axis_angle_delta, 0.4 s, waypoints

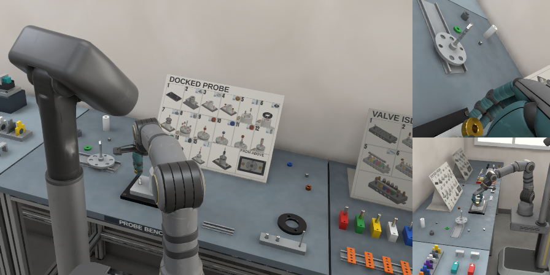R 441 265 929, 0 0 -100, 88 47 0, 17, tips 12 22 104, 21 52 105, 5 52 105. Base. Camera -456 -131 1592, 86 19 -48, 26 -96 9

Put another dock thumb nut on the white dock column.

position: 0.0 -0.2 -0.5; rotation: -0.17 0.98 0.05 0.3; gripper: 0.3; thumb: 0.1 1.7 -0.5; index: -0.2 -0.8 -0.3; middle: 0.0 -0.8 -0.3
base: 0.0 0.0 0.0
